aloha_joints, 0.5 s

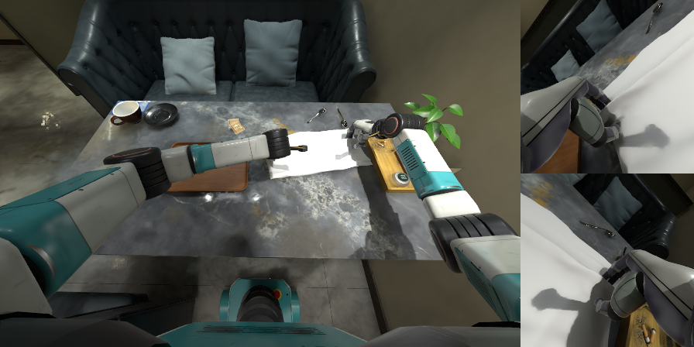R joints 28 36 -15 73 44 -53 -8, 611 -369 25, 5 1 -100, 99 14 5, 34, tips 15 23 122, 23 72 123, 6 72 123, -8 31 77, -18 32 67. L joints 54 15 -82 87 12 -79 85, 544 -36 25, 6 1 -100, -99 -14 -6, 34, tips 15 -23 122, 24 -72 123, 7 -72 122, -9 -32 77, -18 -32 67. Torso joints 410. Camera 115 1 563, 53 1 -85, 2 -100 0
[0.945, 0.254, -1.433, 1.518, 0.214, -1.386, 1.483, 0.37, 0.015, -0.023, 0.122, 0.024, -0.072, 0.123, 0.007, -0.072, 0.122, -0.009, -0.032, 0.077, -0.018, -0.032, 0.067, 0.486, 0.623, -0.255, 1.276, 0.763, -0.922, -0.145, 0.37, 0.015, 0.023, 0.122, 0.023, 0.072, 0.123, 0.006, 0.072, 0.123, -0.008, 0.031, 0.077, -0.018, 0.032, 0.067, 0.410]

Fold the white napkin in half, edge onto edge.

[0.969, 0.259, -1.410, 1.570, 0.255, -1.455, 1.474, 0.47, 0.015, -0.018, 0.122, 0.024, -0.077, 0.123, 0.007, -0.077, 0.122, -0.008, -0.031, 0.077, -0.018, -0.033, 0.070, 0.496, 0.655, -0.252, 1.338, 0.775, -0.996, -0.126, 0.47, 0.015, 0.018, 0.122, 0.023, 0.077, 0.123, 0.006, 0.077, 0.123, -0.008, 0.031, 0.078, -0.018, 0.032, 0.071, 0.410]
